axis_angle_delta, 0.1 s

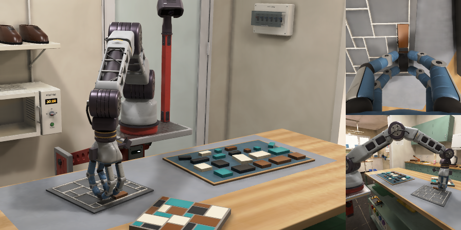R 828 -465 43, 0 0 -100, 98 19 0, 16, tips 18 -16 145, 18 16 145, -18 16 146, -18 -16 146. Camera 1945 -1087 570, -77 59 -23, 60 80 2

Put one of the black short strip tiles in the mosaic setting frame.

position: 0.0 0.1 -0.1; rotation: -0.09 -0.03 -1.00 0.3; gripper: 0.1; thumb: 0.0 0.7 -0.2; index: 0.0 -0.9 -0.3; middle: 0.0 -1.0 -0.4; ring: 0.0 1.2 -0.4
